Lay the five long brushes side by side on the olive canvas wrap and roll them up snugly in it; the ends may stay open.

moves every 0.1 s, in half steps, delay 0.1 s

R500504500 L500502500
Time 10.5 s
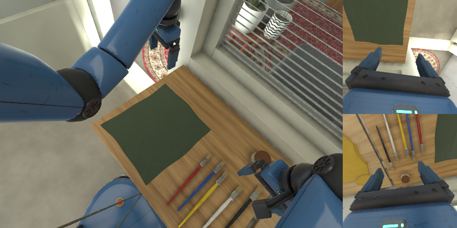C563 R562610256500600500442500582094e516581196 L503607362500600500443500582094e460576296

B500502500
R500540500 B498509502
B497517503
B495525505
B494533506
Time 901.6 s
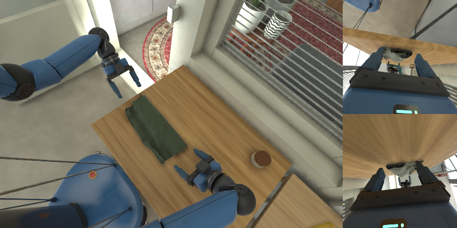C563 R527661284453567557423500436086e482607225 L471660357547567443577500564086e404607323

R492524514493500480500 L511524487523500502500
R488520515492500476500 L513520484527498502500
R486518514493502474500 L513518479527498502500
R488518515493504474500 L514518480526498504500
R490520515493502474500 L515520482526498504500
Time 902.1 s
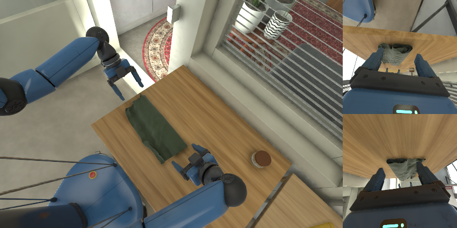C563 R525656288468579553424511437086e473609223 L474655353546579459577488563086e400609314

R492522516492502476500 L517522485527496502500
R491522518492504476500 L516522481525494501500
R486528518493506474500 L518528475525494501500
R483534521494506472500 L520534471528494500500
R481536521494508472500 L522536470530494501500
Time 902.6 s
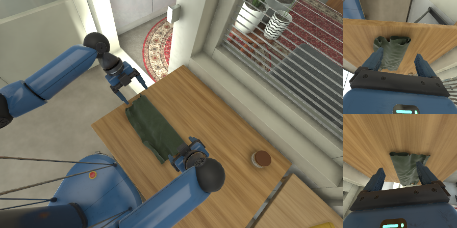C563 R522652293491588547426526438086e463611219 L479651347545588483574474562086e395611304

R483536521494508472500 L522536470530492501500
R482538523496508473500 L522538472528492500500
R480538524496508473500 L522542472529492498500
R480540522496510473500 L524542471529490498500
R484538524496510473500 L524540471526490499500
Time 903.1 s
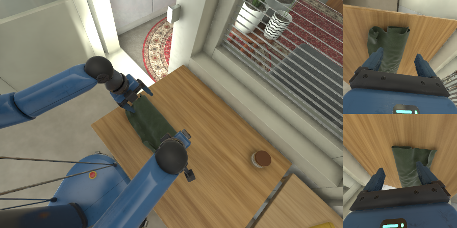C563 R517651299518589542430542442086e456611213 L485651338545589511570457557086e387611298

R485546522497510475500 L524546473524490499500
R485556522498508478500 L520556476520492497500
R486558520499508480500 L520560478519492497500
R486558518500508483500 L518558481518492498500
R491560512 L513560490
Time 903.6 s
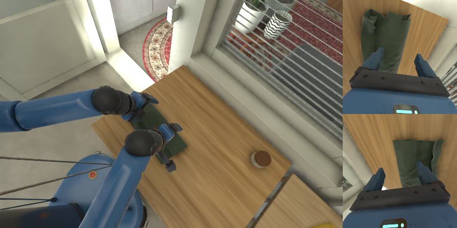C563 R513654305541583537436555447086e456610210 L491654331544583534564444553086e386611299

R497564503499502497500 L505562498503500499500
R503562503 L504562501
R505560504 L505558504500500500500
R504552501 L505550504
hold
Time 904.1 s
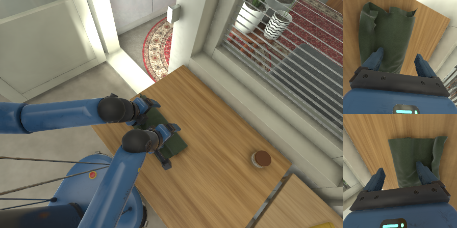C563 R513660306544582536436557448086e457611212 L493659331544582537563443552086e388611300

hold
hold
hold
hold
R507540505 L503540503
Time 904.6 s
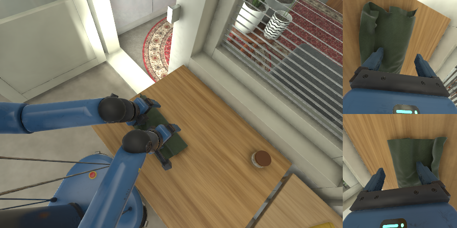C563 R513660306544582536436557448086e457611212 L493660331544582537563443552086e388611300

R512540509 L509542506
R513540511 L510542506
R512542509 L510540508
R510540508 L510538508
R510538506 L510538508
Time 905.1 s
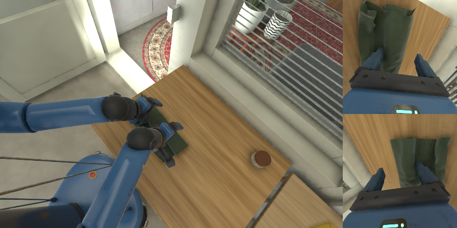C563 R515661308544583536436556447086e458611214 L495660333544582537563443552086e390611300

R509538506 L508538507
R508538507 L508538507
R508536507 L509536506
R507534505 L509536506
R505534504501500498500 L506534507501500498500
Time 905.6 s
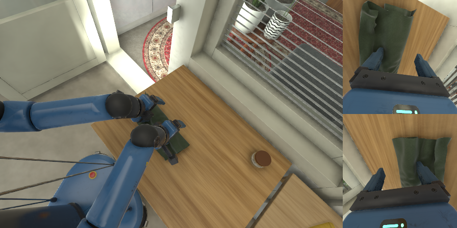C563 R518660310544582536436557448086e459611217 L498659335544582537563443552086e393611300

R506532507503500497500 L506532507503500497500
R506530507503500497500 L506532507503500497500
R505530504503500497500 L507532505503500497500
R505530504504500495500 L505530504502500494500
R505532504 L503530503502500494500
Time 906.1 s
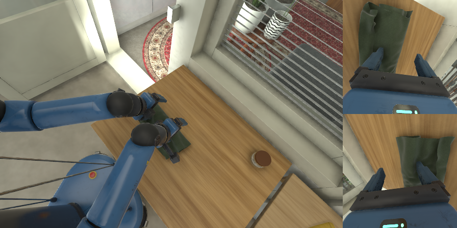C563 R519658312546580538438560449086e459611217 L500657336546580538562440551086e394611301

R502534501501500498500 L501534503
hold
R500540500
hold
hold
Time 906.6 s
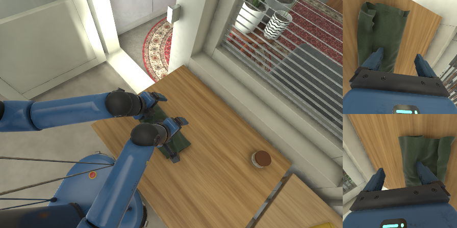C563 R520657312547579539439561450086e459611217 L500656337548579539561438550086e393611300

hold
R501536503 L502536501
R504534506 L506534502
R508532507 L509532506
R509530506 L508530507
R507528503 L505528504
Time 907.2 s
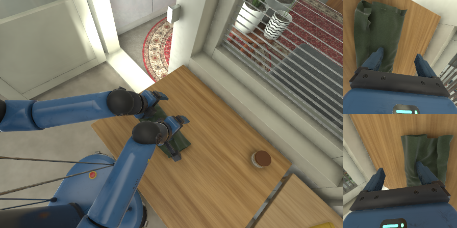C563 R521656313547579539439561449086e460611218 L501655338548579539561438550086e394611301

R504526501 L502526501
R495528496499500502500 L495526496499500502500
R488532491 L488532491499500504500
R482540485497500503500 L484542487497500503500
R479548483497500503500 L481550484497500503500
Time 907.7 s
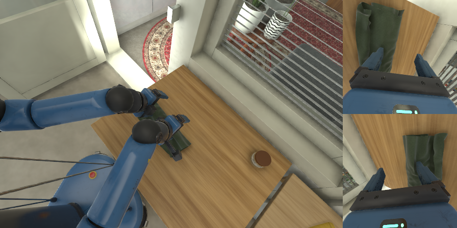C563 R520653312546580538438560449086e460611218 L500652337546580538562440551086e394611301

R478558485497500503500 L482556485499500504500
R483564489497500503500 L485560488499500504500
R490562492 L488562491
R496558494 L493560495
L496552499
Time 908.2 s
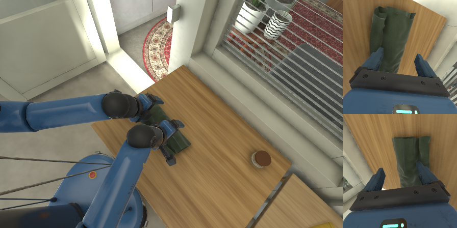C563 R516658309544582536437557448086e458611215 L496657333544582537563442552086e391611300

R500542500
hold
hold
hold
R496538494491500512493 L494536498491500512493
R490534487483500521486 L486532497483500521487
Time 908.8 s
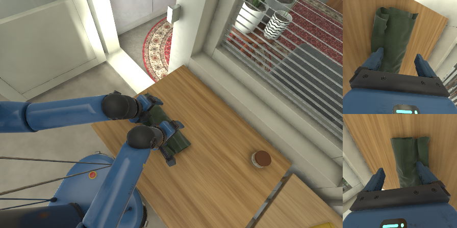C563 R515659308543583535436556447086e458611215 L495658333543582536564443552086e391611300

R490530487480500524500 L485530494480500524500
R491530486479500526480 L486530492479500526490
R491532486479500526500 L484532492479500526500
R489534485480500524494 L484534492480500524495
R485540483480500524500 L483540489479500526500
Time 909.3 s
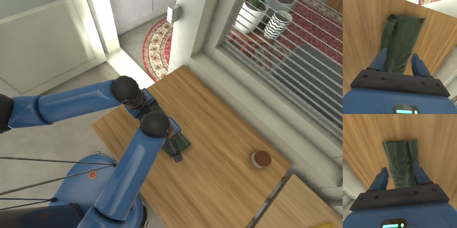C563 R513657305522596518426529439060e462610223 L491656332523596519574470561061e399610302

R482548480479500526495 L480548486479500526494
R481552477476500527500 L479554483477500525500
R481552477477500525495 L479554483477498525495
R481554477479500526500 L478554485479498526500
R483556478480500524500 L480556486482500525500
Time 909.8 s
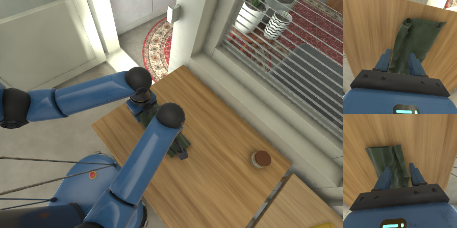C563 R508659299498600498423497436050e467609231 L486659328499600499577502564050e409609305

R490556487488500515500 L487556490487500516500
R496558499 L495556496
R500552500 L498552499
hold
hold
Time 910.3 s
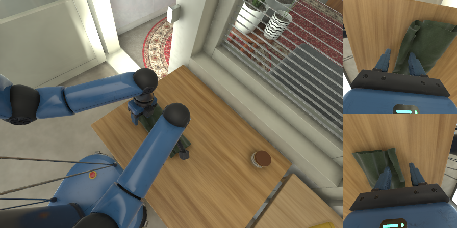C563 R506663297489599491424485437050e470608235 L484663326489599491576514563050e414607307

hold
hold
hold
hold
hold
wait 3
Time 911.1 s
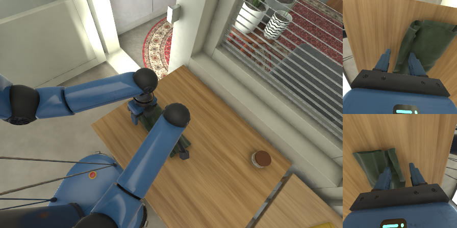C563 R506663297489599491424486437050e470608235 L484663326489599491576514563050e414607307

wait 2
R498546499 L498544499
R497550497 L497550497
R497552497 L494554498
R496552499 L496554500
R496550499 L497552501
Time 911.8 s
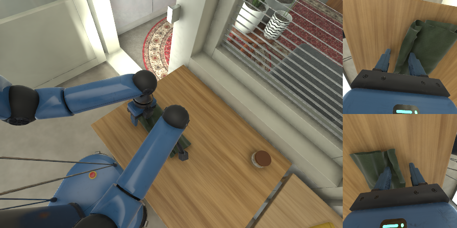C563 R506665296489599491424486437050e470608234 L483665326489599491576514563050e413608307

R497546497 L496548500
R494544493 L491544496
R492542493 L488542493
R490540492 L486540492
R487540490 L484540492
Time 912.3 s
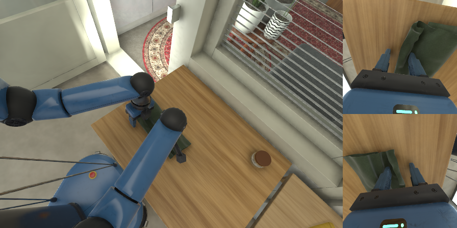C563 R504667295489599491424486437050e469609233 L481666325489599491576514563050e411608307

R485540488 L482540491
R485540488 L481538488
R485538490 L481538488
R485538488 L480540490
R487540489 L482538491
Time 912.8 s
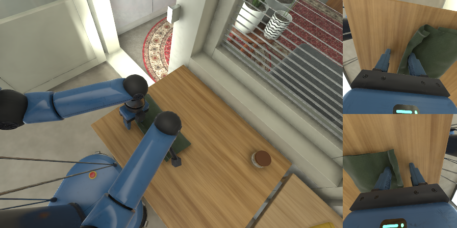C563 R500667292489599491424486437050e466610229 L476666322489599491576514563050e406609305

R487540489 L483540489
R487538489 L483540489
R487540490 L484540492
R488540493 L486540492
R490540494 L488540491
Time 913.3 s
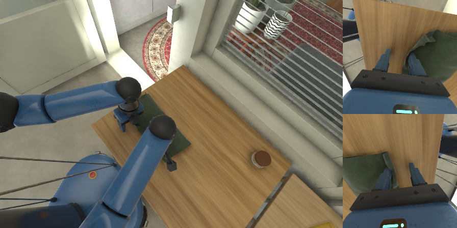C563 R497667289489599491424486437050e464610225 L472666320489599491576514563050e401610303

R493540495
hold
hold
hold
L498538499
hold
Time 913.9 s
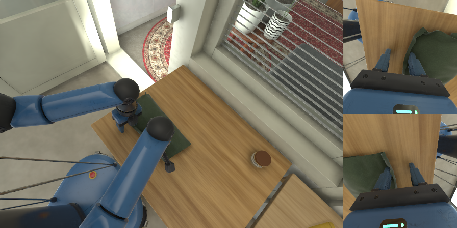C563 R496667288489599491424486437050e463610224 L470666319489599491576514563050e400610303

R495540496 L495540496
R492540493 L490540494
R488540491 L488538493
R488538491 L487540495
R488538491 L485540494
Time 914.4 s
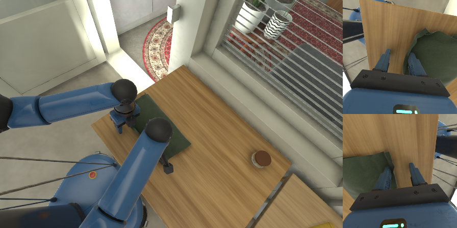C563 R494667287489599491424486437050e462610223 L469666318489599491576514563050e398610302

R490540492 L485540494
R490540492 L487540495
R490540492 L487540495
R489538489 L487538495
R489538489 L487538495501500498500
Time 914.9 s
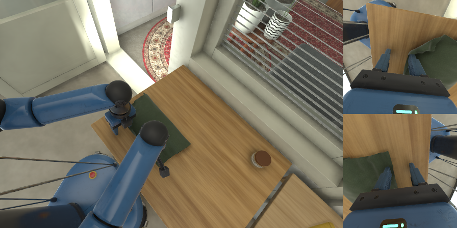C563 R491667285489599491424486437050e461611220 L465666316489599491576514563050e394611301

R490534492505500493500 L488536493507500492500
R493530495512500485500 L491532494512500485500
R495524496515500482500 L494524498513502484500
R498518499515500484500 L498518499513500484500
R502524501508500490500 L500524500508500490500
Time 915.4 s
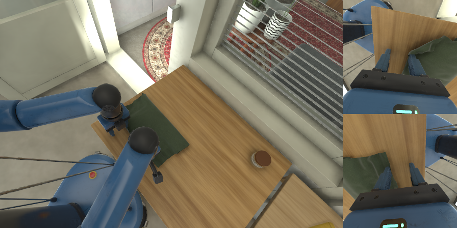C563 R489664283497600498423497436050e457611212 L462664315498600499577502563050e385611299

L502536501503500497500
hold
hold
L500538500
R505536504504500495506 L507534505503500497507
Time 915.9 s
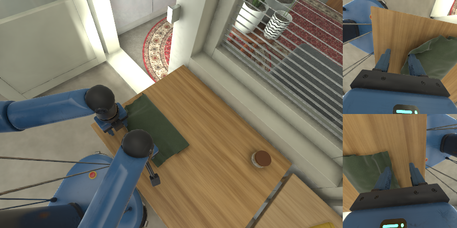C563 R489663283502600502423502436050e456610209 L462662315503600503577496564050e382610298

R517530517509500488500 L521530513509500488500
R525526525513500484513 L532528517513500484513
R528524528515500482500 L536528518515500482500
R528524528515500482519 L538526519515500482518
R528524528514500482500 L536524518514500482500
